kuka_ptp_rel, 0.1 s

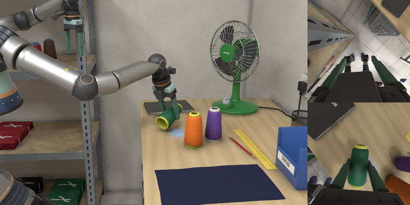R joints 41 54 -21 67 -125 81 -11, 536 -523 56, 33 -4 -94, 6 -100 6, 47. L joints 97 -5 -69 68 89 -111 74, 432 -64 268, 0 0 -100, 0 -100 0, 80. Torso joints 307. Camera -412 -1284 495, 71 64 -30, 67 -74 0

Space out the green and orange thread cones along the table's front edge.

R: PTP_REL {A1 -4.09, A2 1.54, A3 2.25, A4 3.60, A5 0.92, A6 -3.50, A7 1.92}
R: GRIP(44.8)
